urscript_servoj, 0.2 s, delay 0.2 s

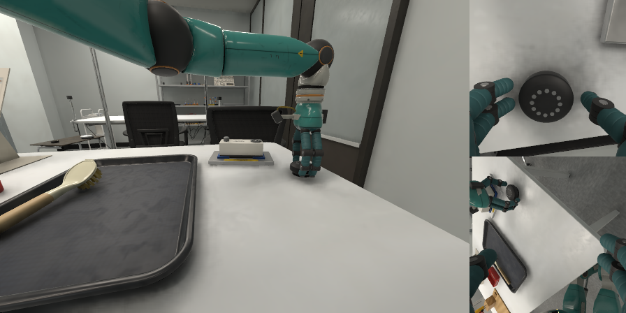R joints 135 115 -99 124 -50 57 -42, 437 -258 963, 23 60 -77, -27 -72 -64, 109, tips 0 -64 145, 12 63 146, -12 62 147. L joints 108 31 -67 61 -100 91 72, 618 34 777, 0 0 -100, 94 34 0, 71, tips 0 44 146, 12 -44 147, -12 -43 147. Torso joints 357. Base. Head 22 17. Camera 178 35 923, 88 36 -30, 38 -93 0
servoj([2.3488, 2.0144, -1.7193, 2.1641, -0.8686, 1.0021, -0.7297]) # right
rq_move(34) # right
set_thumb([0.000, -0.064, 0.145]) # right
set_index([0.012, 0.063, 0.146]) # right
set_middle([-0.012, 0.062, 0.147]) # right
servoj([1.8812, 0.5435, -1.1720, 1.0674, -1.7368, 1.5845, 1.2574]) # left
rq_move(112) # left
set_thumb([0.000, 0.044, 0.146]) # left
set_index([0.012, -0.044, 0.147]) # left
set_middle([-0.012, -0.043, 0.147]) # left
set_torso([0.357])
set_base([0.000, 0.000, 0.0000])
set_head([0.3889, 0.3012])

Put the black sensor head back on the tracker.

set_index([0.012, 0.063, 0.147]) # right
servoj([1.8832, 0.5414, -1.1716, 1.0681, -1.7361, 1.5862, 1.2598]) # left
rq_move(184) # left
set_thumb([0.000, 0.030, 0.146]) # left
set_index([0.012, -0.030, 0.147]) # left
set_middle([-0.012, -0.029, 0.147]) # left
set_base([0.000, 0.000, 0.0001])
set_head([0.3919, 0.2995])
